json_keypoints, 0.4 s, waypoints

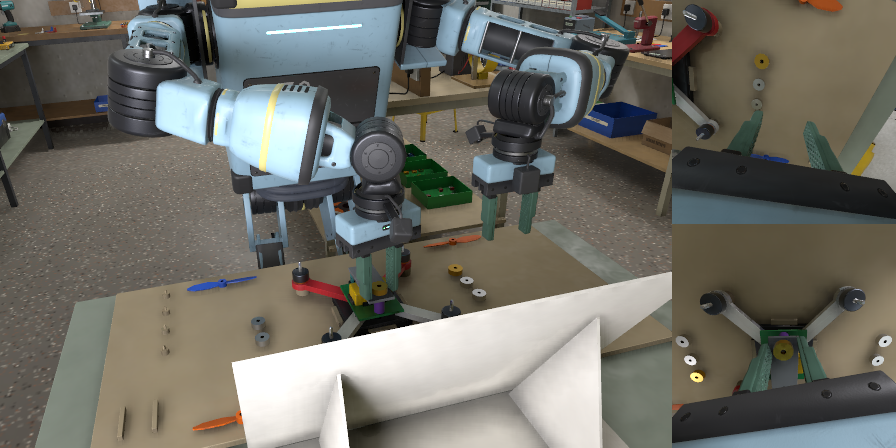R 499 -5 85, 0 0 -100, 23 -97 0, 34. L 459 222 120, 0 0 -100, -1 100 0, 54. Base. Camera 1126 -220 525, -87 21 -45, 26 96 -4
{"right": {"points": [498.9, -5.1, 205.2, 492.6, 21.5, 85.2, 505.1, -31.3, 85.1]}, "left": {"points": [458.9, 221.7, 239.8, 458.6, 259.2, 119.9, 459.4, 185.0, 119.7]}, "base": [0.0, 0.0, 0.000]}

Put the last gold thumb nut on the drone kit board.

{"right": {"points": [497.7, -5.6, 205.3, 514.6, 15.9, 85.4, 481.2, -26.8, 85.2]}, "left": {"points": [459.0, 221.7, 239.7, 458.7, 259.2, 119.8, 459.4, 185.0, 119.6]}}
